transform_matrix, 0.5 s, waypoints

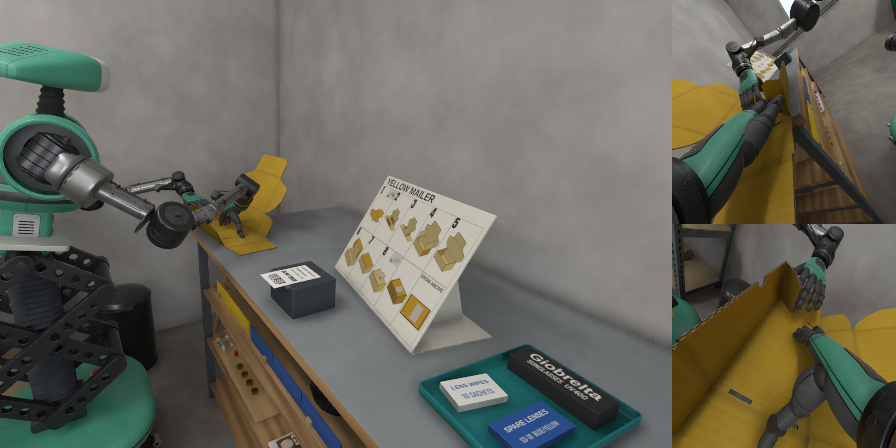R 547 -32 777, 1 2 -100, -9 100 2, 96, tips 15 -37 105, 21 130 107, 4 130 108, -13 131 104, -31 125 83. L 476 182 765, 4 -38 -92, -16 91 -38, 28, tips 56 -104 74, 27 -143 97, 4 -151 106, -18 -145 97, -40 -123 85. Base. Camera 114 -1310 1224, 54 79 -29, 83 -56 4
right matrix: -0.996 -0.086 0.010 0.547 -0.085 0.996 0.024 -0.032 -0.012 0.023 -1.000 0.777; gripper: 0.096; thumb: 0.015 -0.037 0.105; index: 0.021 0.130 0.107; middle: 0.004 0.130 0.108; ring: -0.013 0.131 0.104; little: -0.031 0.125 0.083
left matrix: -0.987 -0.156 0.044 0.476 -0.161 0.911 -0.380 0.182 0.019 -0.382 -0.924 0.765; gripper: 0.028; thumb: 0.056 -0.104 0.074; index: 0.027 -0.143 0.097; middle: 0.004 -0.151 0.106; ring: -0.018 -0.145 0.097; little: -0.040 -0.123 0.085
base: 0.000 0.000 0.000

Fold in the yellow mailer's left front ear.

right matrix: -0.996 -0.087 -0.003 0.546 -0.087 0.996 -0.009 -0.035 0.004 -0.009 -1.000 0.763; thumb: 0.015 -0.031 0.110; index: 0.021 0.129 0.107; middle: 0.005 0.116 0.115; little: -0.031 0.126 0.084
left matrix: -0.987 -0.157 0.040 0.482 -0.160 0.912 -0.378 0.233 0.022 -0.379 -0.925 0.765; middle: 0.003 -0.155 0.101; ring: -0.019 -0.145 0.097
